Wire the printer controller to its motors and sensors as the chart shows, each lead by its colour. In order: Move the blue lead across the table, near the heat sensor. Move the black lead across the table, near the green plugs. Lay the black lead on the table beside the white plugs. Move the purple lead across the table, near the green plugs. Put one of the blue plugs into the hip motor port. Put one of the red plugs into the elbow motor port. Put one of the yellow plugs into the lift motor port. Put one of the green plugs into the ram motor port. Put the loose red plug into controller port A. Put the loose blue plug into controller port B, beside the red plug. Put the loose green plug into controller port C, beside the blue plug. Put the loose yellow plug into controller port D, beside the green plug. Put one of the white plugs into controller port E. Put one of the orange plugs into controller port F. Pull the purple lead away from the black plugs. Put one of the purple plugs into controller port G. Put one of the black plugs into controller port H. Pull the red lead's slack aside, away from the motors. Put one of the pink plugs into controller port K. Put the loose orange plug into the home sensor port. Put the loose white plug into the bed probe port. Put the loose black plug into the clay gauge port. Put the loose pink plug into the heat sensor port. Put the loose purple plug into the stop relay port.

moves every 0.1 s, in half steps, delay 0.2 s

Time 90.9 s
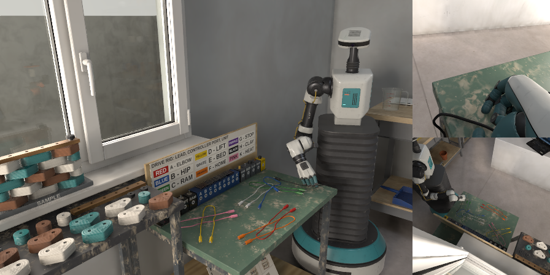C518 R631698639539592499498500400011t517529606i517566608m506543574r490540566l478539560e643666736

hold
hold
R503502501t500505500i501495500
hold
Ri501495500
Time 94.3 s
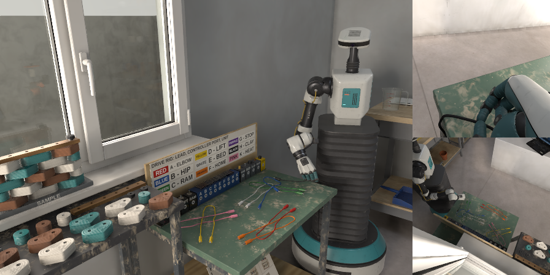C518 R631691639539592499498500400000t518538607i520550608m506545562r490543556l478542551e641666736

R498438513497470502500
R496412521496456505500t501514492
R490394527496446509500t501516490i503485488
R481380532497440518500t502519488i504483486
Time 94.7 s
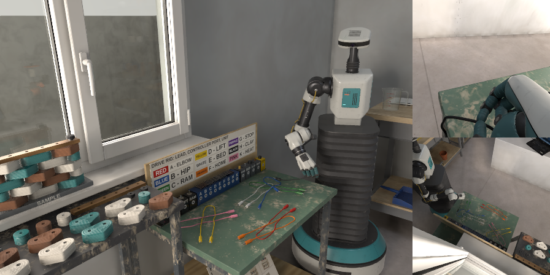C518 R631682641538593503513498401000t518538607i520550608m506545562r490543556l478542551e627662736

R473378529498444524500t502521486i504481484
R466376529498450529500t503523484i505480482
R462378526496456530500t504524482i506478480
R458380527496460533500
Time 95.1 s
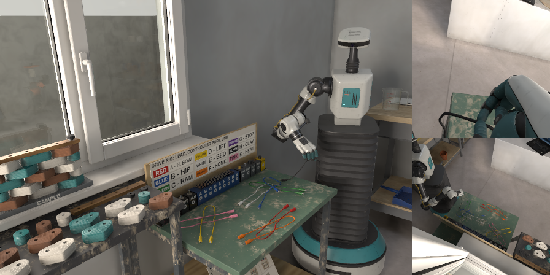C518 R626660647521597513549501413000t518538607i519550608m506545562r490543556l478542551e599647731

R456380528497464534500
R455382530496468537500
R455384533496472537500
R448388534496478537500
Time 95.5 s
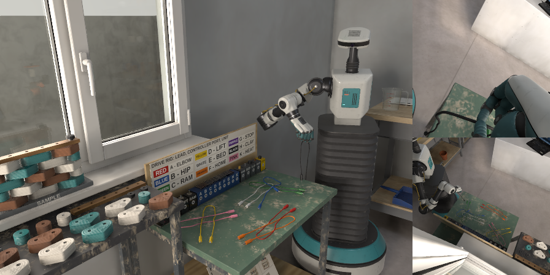C518 R616637653495599512569512429000t518539607i519550608m506545562r490543556l478542551e581623728

R443394533495482540500
R435408528494486538500
R431422521495490535500
R430442510496496530500t503524482i505479481
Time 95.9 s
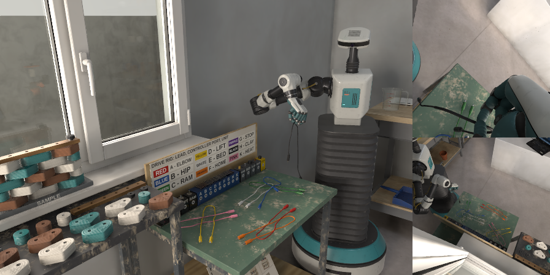C518 R604616659467594506574529439000t518539607i519550608m506545562r490543556l478542551e573603731

R441464502497500523500t502520486i504482485
R456480495498502517500t503522484i505480483
R472490495t502519487i504483486
R488494495500500504500t501515491i503486490m500500499r499501499l500501499
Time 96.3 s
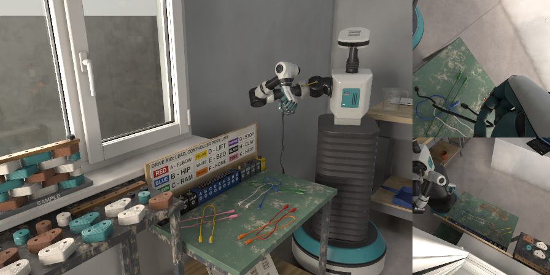C518 R589606661451587502569541440000t518539607i519550608m506545562r490543556l478542551e572597733

Rt501513492i503488491
R503496498499500503500
Rm500500501l501499501
Rr500500501
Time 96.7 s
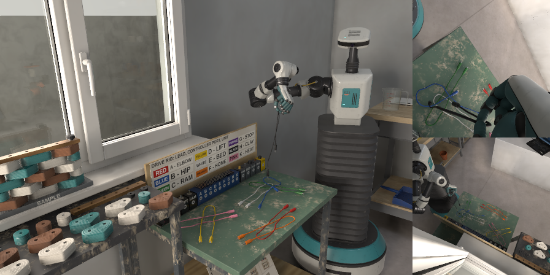C518 R586605661448585502567543440000t518538607i519550609m506545561r490544555l478543550e572598733

hold
hold
hold
hold
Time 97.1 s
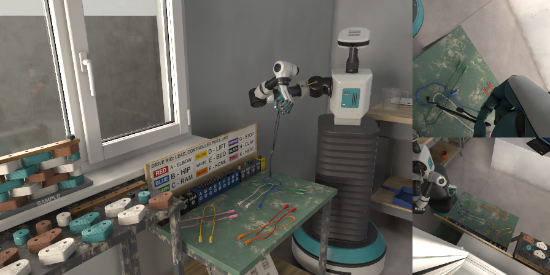C518 R586605661447585502567543439000t518538607i519550609m506545562r490544556l478542551e572598733

hold
hold
hold
hold
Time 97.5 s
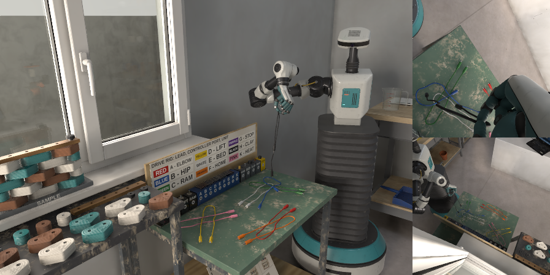C518 R586605661447585502567543439000t518538607i519550609m506545562r490544556l478542551e572598733

hold
hold
hold
hold
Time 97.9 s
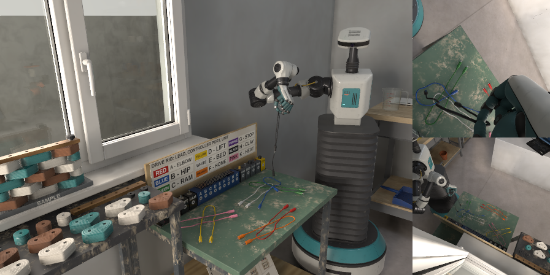C518 R586605661447585502567543439000t518538607i519550609m506545562r490544556l478542551e572598733

hold
hold
hold
hold
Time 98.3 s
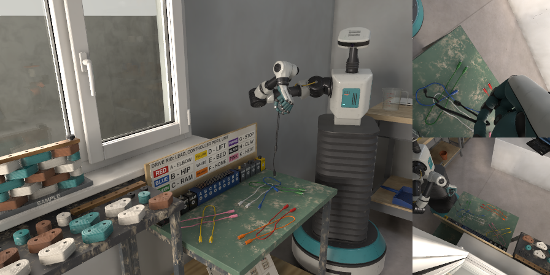C518 R586605661447585502567543439000t518538607i519550609m506545562r490544556l478542551e572598733

hold
hold
hold
hold
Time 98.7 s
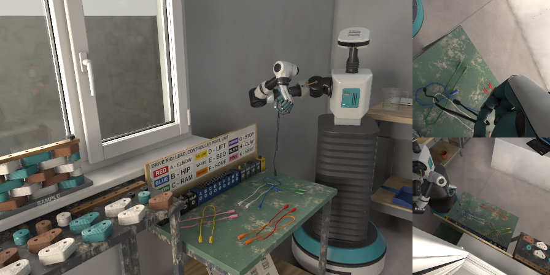C518 R586605661447585502567543439000t518538607i519550609m506545562r490544556l478542551e572598733

hold
hold
hold
hold
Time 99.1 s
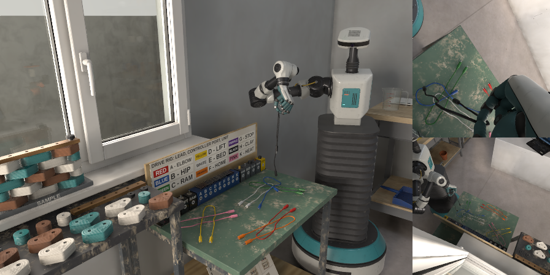C518 R586605661447585502567543439000t518538607i519550609m506545562r490544556l478542551e572598733

hold
hold
hold
hold
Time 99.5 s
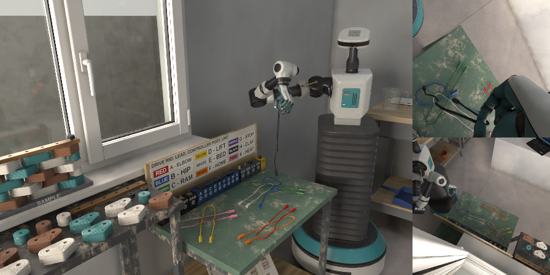C518 R586605661447585502567543439000t518538607i519550609m506545562r490544556l478542551e572598733

hold
R495496499
R484500496499500503500
R467508491500502504500
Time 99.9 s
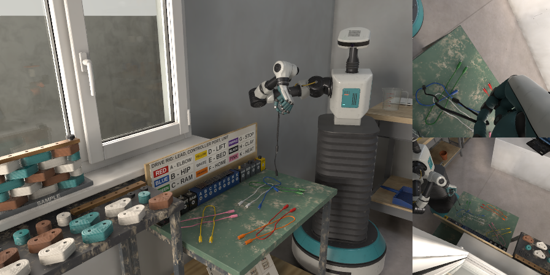C518 R586605661447585502567543439000t518538607i519550609m506545562r490544556l478542551e572597733

R456518484501502506500
R444538475501502506500
R440558468t501514491i503487490
R440576463498500504500t502517489i504485488
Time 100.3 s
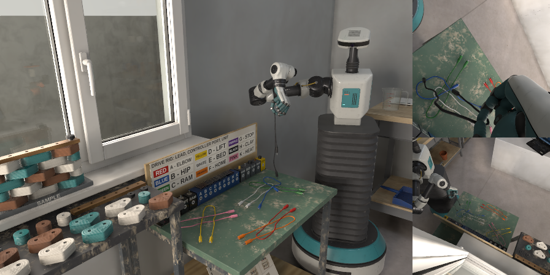C518 R579608659445584503565545439000t518538607i519550609m506545562r490544556l478542551e573599734

R443588457493498504500t502519487i504483486
R445596453490498506500t503521485i505481484
R448596449487498505500t503523483i505479482
R445594444481500507500t504525481i506478480
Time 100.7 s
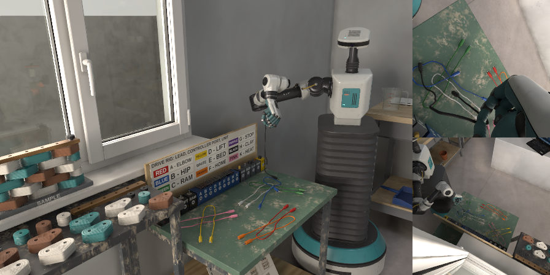C518 R566625652443582501564545438000t518538607i519550609m506545562r490544556l478542551e576611733

R440586440477502509500
R433580437473502509500
R432578435472502507500
R434578434471504503500
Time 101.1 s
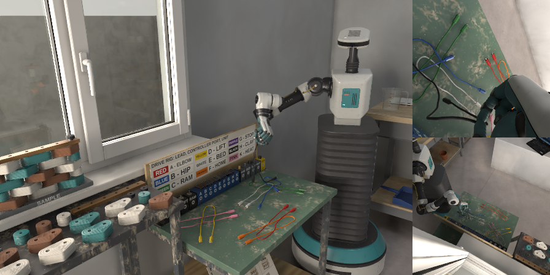C518 R554643640440580492562540433000t518539607i519550608m506545562r490544556l478542551e584629727

R436580433474506499500
R440582436473508497500
R441586437472512495500
R443588441472514495500
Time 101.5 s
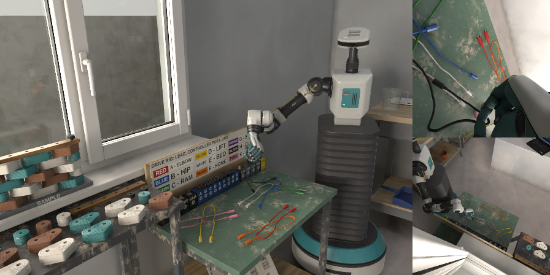C518 R540660627440578480560527425000t518539607i519550608m506545562r490544556l478542551e591638717

R443588441472518495500
R446586443472522500500
R449580444471526503500
R460564454474524508500
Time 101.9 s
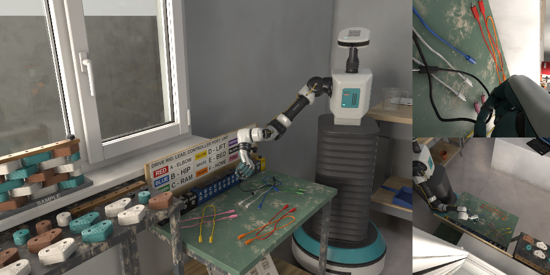C518 R528678615441576473552511415000t518539607i519550608m506545562r490544556l478542551e597641704

R467548463480524509500t504525481
R476534475484520509500
R485522481489516509500
R492512491492512507500
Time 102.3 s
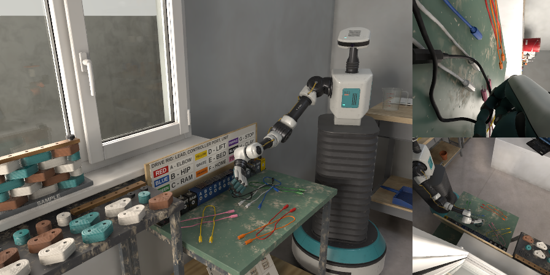C518 R520692606434569472538499407000t518539607i519550608m506545562r490544556l478542551e600639691

R499504494496508505500
Rt503522484i505480483r500500499
Rt502518488i504484487m500500499r500500498l500501499
Rt501513492i503488491
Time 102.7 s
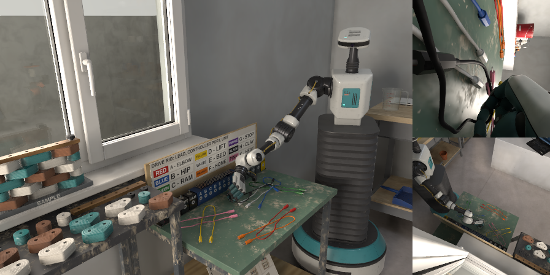C518 R517695604429566474531496405000t518539607i519550608m506545562r490544556l478542551e601637688

Rr500500499
hold
Rm500500501r500500501l500499501
R504494502
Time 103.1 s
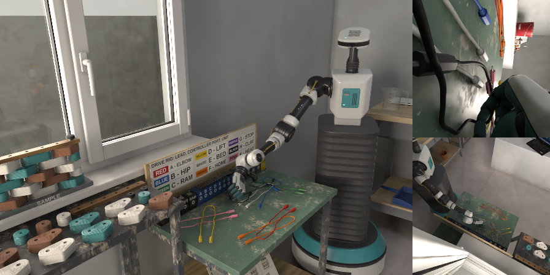C518 R517695604429566474531496405000t518538608i519550609m506545561r490543555l478543550e601637687

R505492504
Rl501500500
hold
hold
Rt501510494i502491493m500499501r500499501l500500501
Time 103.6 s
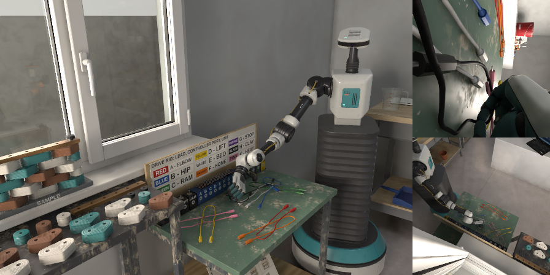C518 R517695605429566474531496405000t518538608i519550609m506545562r490543556l478542551e602638688

Rt499496502i499506501m500501503r500498503l500500503
Rt498479506i497525506m500499509r500499505l501498506
Rt496473507i496529506m500499507r500498506l501498507
Rt498478503i497528503r500499504l500499503
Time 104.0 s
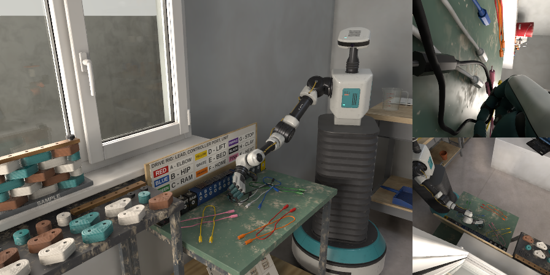C518 R517695605429566474531496405000t517537608i519553609m506545564r490542558l478542553e602638688

Rt498489500i498516500m500499505l500500502
Rt500497499i499505499r500500502l500500501
Rt500499500i500499500m500500503
Rt501500500r500500502
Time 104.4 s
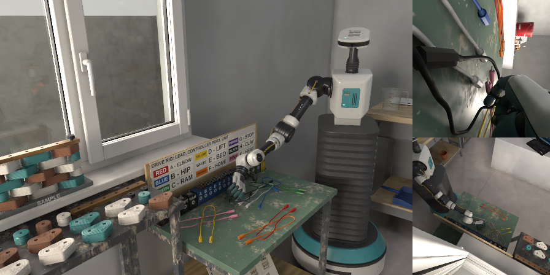C518 R517695605429566474531496405038t514511613i515586614m506543573r490541563l478540558e602638688

Ri500498500r500500502l501500501
Ri500499500
Rl501499501
hold
hold
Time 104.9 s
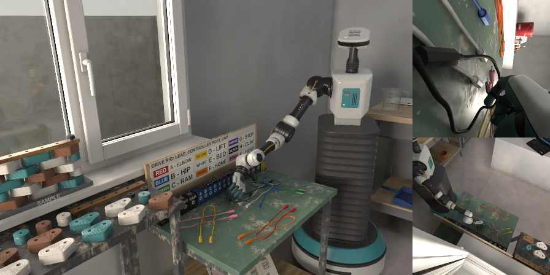C518 R517695605429566474531496405037t515511613i515583614m506544574r490541566l479539560e602638688

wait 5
R504492502
R504486502
R504480502
R504470502
R504456502
R504444502
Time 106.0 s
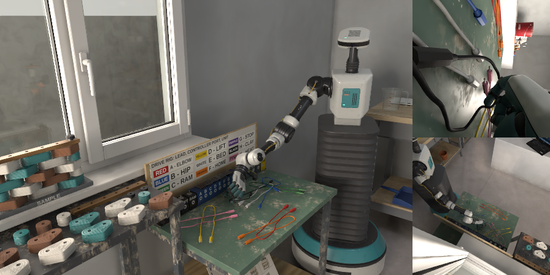C518 R517692605429566474531496405037t515511613i515583614m506544574r490541566l479539560e602639690

R504436502
R503440501
R503448501
R503464501
